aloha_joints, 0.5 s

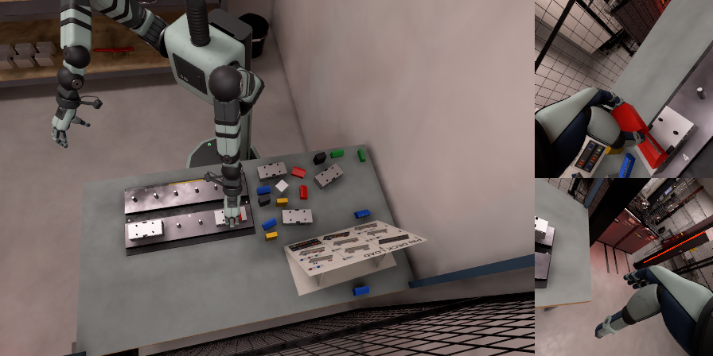R joints 152 19 32 109 38 -9 -9, 539 -159 1178, 0 0 -100, 100 0 0, 81, tips 13 -10 103, 18 89 104, 3 90 105, -11 90 102. L joints 147 9 -25 129 2 20 14, 430 400 1034, 1 0 -100, -79 -61 -1, 50, tips 13 -9 105, 17 -71 106, 4 -71 106, -11 -64 103. Torso joints 822. Base. Camera 689 636 2129, -38 -17 -91, -56 82 8
[2.558, 0.160, -0.432, 2.249, 0.034, 0.341, 0.246, 0.62, 0.013, -0.009, 0.105, 0.017, -0.071, 0.106, 0.004, -0.071, 0.106, -0.011, -0.064, 0.103, 2.657, 0.334, 0.565, 1.896, 0.658, -0.162, -0.153, 1.00, 0.013, -0.010, 0.103, 0.018, 0.089, 0.104, 0.003, 0.090, 0.105, -0.011, 0.090, 0.102, 0.822, 0.000, 0.000, 0.000]

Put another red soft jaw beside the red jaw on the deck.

[2.413, 0.039, -0.295, 2.264, 0.180, 0.391, 0.611, 0.45, 0.013, -0.020, 0.104, 0.018, -0.064, 0.105, 0.004, -0.064, 0.105, -0.010, -0.064, 0.103, 2.659, 0.336, 0.565, 1.898, 0.658, -0.161, -0.153, 1.00, 0.013, -0.010, 0.103, 0.018, 0.089, 0.104, 0.003, 0.090, 0.105, -0.011, 0.090, 0.102, 0.822, 0.000, 0.000, 0.000]
